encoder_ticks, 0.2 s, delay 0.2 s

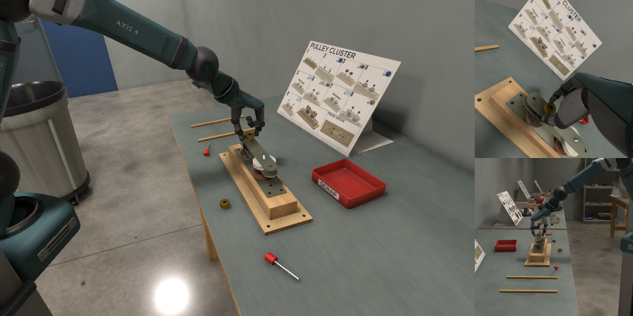R joints 54 20 105 18 0, 412 -458 133, 0 0 -100, 59 -81 0, 17, tips 14 25 125, 17 68 126, 7 45 70. Torso joints 580. Base. Camera -323 -593 505, 84 20 -51, 19 -98 -7
2662,2271,3242,2255,2050,17,14,25,125,17,68,126,7,45,70,580,0,0,2048

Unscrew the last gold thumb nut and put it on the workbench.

2662,2270,3242,2255,2050,0,14,39,122,16,53,123,7,45,70,580,0,0,2048
